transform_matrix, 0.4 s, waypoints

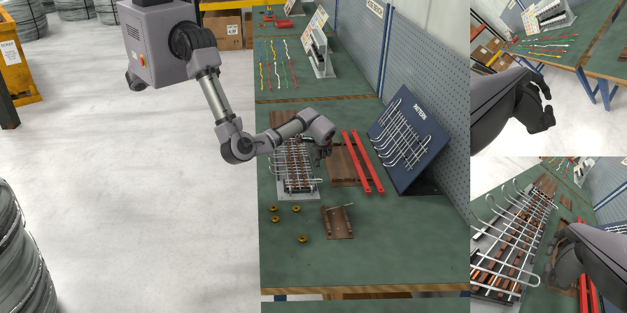R 412 -380 88, -5 -5 -100, 67 74 -7, 4, tips 15 33 108, 22 61 109, 5 44 74, -11 40 66, -27 38 59. L 420 439 192, 0 0 -100, -87 -50 0, 2, tips 15 -34 108, 22 -59 109, 5 -43 74, -11 -40 66, -27 -38 60. Base. Camera -497 -1362 955, 42 74 -52, 85 -53 -7
right matrix: -0.741 0.669 -0.050 0.412 0.671 0.740 -0.050 -0.380 0.004 -0.071 -0.997 0.088; gripper: 0.004; thumb: 0.015 0.033 0.108; index: 0.022 0.061 0.109; middle: 0.005 0.044 0.074; ring: -0.011 0.040 0.066; little: -0.027 0.038 0.059
left matrix: 0.502 -0.865 -0.001 0.420 -0.865 -0.502 -0.004 0.439 0.003 0.003 -1.000 0.192; gripper: 0.002; thumb: 0.015 -0.034 0.108; index: 0.022 -0.059 0.109; middle: 0.005 -0.043 0.074; ring: -0.011 -0.040 0.066; little: -0.027 -0.038 0.060
base: 0.000 0.000 0.000

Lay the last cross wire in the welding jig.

right matrix: -0.807 0.588 -0.043 0.367 0.590 0.806 -0.056 -0.529 0.002 -0.071 -0.997 0.083; thumb: 0.015 0.034 0.108; index: 0.022 0.061 0.110
left matrix: 0.502 -0.865 -0.001 0.420 -0.865 -0.502 -0.002 0.439 0.001 0.002 -1.000 0.192; ring: -0.011 -0.041 0.065
